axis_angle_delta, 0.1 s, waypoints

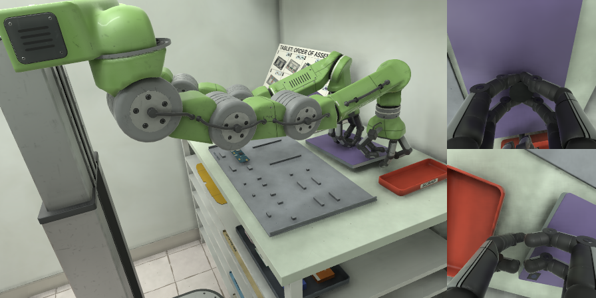R 705 -115 25, 0 0 -100, -43 90 0, 0, tips 0 0 147, 18 11 109, -18 11 108, -18 -11 108. L 698 32 32, 14 -10 -99, 99 0 14, 0, tips 22 3 142, 18 -6 142, -18 -4 143, -18 7 144. Base. Camera 65 -772 540, 23 86 -45, 94 -31 -12

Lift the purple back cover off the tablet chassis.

right position: 0.0 0.1 -0.1; rotation: 0.27 0.20 0.94 0.4; thumb: -0.1 -0.1 0.0; index: 0.0 -0.1 0.0; middle: 0.0 0.0 0.0; ring: 0.0 0.0 0.0
left position: -0.1 0.0 -0.1; rotation: -0.87 0.50 -0.03 1.1; thumb: -0.3 -2.2 -1.6; index: 0.0 3.6 -2.6; middle: 0.0 3.5 -2.8; ring: 0.0 -3.8 -2.9
base: 0.0 0.0 0.0
